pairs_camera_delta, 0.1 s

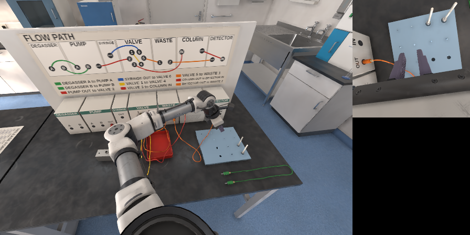R 233 51 748, 49 56 67, 18 68 -71, 26. Base. Head -8 44. Camera 666, 0 -72 -69

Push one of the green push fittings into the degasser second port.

position x=+2 y=+9 z=-11 rotation rx=+0.0 ry=+7.4 rz=+7.2
